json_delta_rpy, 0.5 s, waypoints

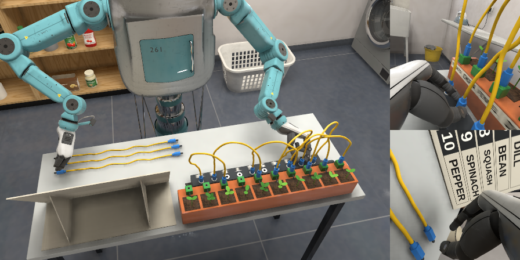R 391 -450 54, 3 -57 -82, 100 1 3, 12, tips 15 27 124, 16 66 125, 6 43 74. L 548 402 51, 81 -11 -57, -15 -99 -2, 3, tips 14 -36 124, 15 -64 125, 7 -44 65. Base. Camera 1203 -108 987, -68 13 -72, 20 98 -1

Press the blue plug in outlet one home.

{"right": {"position": {"x": -0.3, "y": 0.3, "z": 0.1}, "grip": 0.13, "thumb": {"thumb_x": 0.3, "thumb_y": -0.2, "thumb_z": -0.1}, "index": {"index_x": -0.1, "index_y": 0.2, "index_z": 0.0}, "middle": {"middle_x": -0.3, "middle_y": 0.2, "middle_z": -0.5}}, "left": {"position": {"x": -28.5, "y": 22.6, "z": 0.7}, "rotation": {"roll": -0.4, "pitch": 0.3, "yaw": -1.0}, "grip": 0.12, "thumb": {"thumb_x": 0.5, "thumb_y": 7.4, "thumb_z": -0.1}, "index": {"index_x": 0.1, "index_y": -0.3, "index_z": -0.1}, "middle": {"middle_x": -1.0, "middle_y": 0.1, "middle_z": 6.6}}, "base": {"forward": 0.0, "left": 0.1, "turn_left": 0.0}}
